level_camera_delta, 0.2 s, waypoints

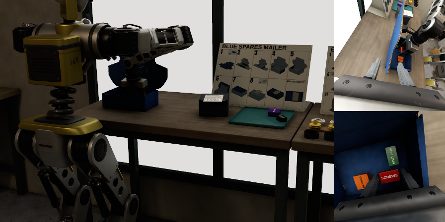R -151 522 2010, 7 98 16, 92 1 -40, 61. L -277 332 2189, 62 70 -35, -40 -10 -91, 46. Base. Camera 541, -1 27 96, 100 3 0

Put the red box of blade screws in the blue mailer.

R500500500500500500498
